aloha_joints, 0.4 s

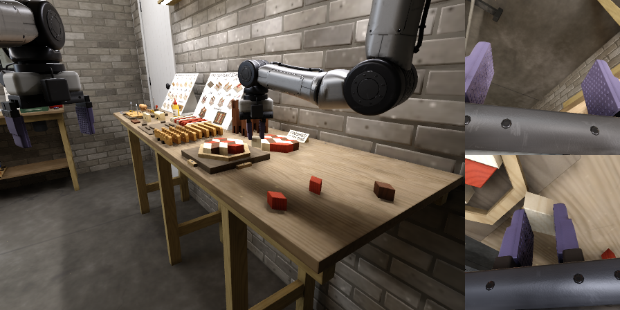R joints -2 5 15 101 5 -100 40, 372 -356 92, -1 0 -100, -81 -58 0, 24. L joints 39 19 -54 85 41 -96 48, 517 106 178, 0 0 -100, 0 -100 0, 94. Torso joints 775. Base. Camera 0 294 274, 55 -78 -31, -82 -57 -3
[0.680, 0.334, -0.947, 1.486, 0.723, -1.669, 0.833, 1.00, -0.034, 0.085, 0.261, 1.754, 0.091, -1.748, 0.706, 0.26, 0.775, 0.000, 0.000, 0.000]

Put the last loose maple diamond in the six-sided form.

[0.678, 0.334, -0.947, 1.487, 0.724, -1.669, 0.834, 1.00, 0.115, 0.067, 0.196, 1.596, 0.045, -1.722, 0.731, 0.01, 0.775, 0.000, 0.000, 0.000]
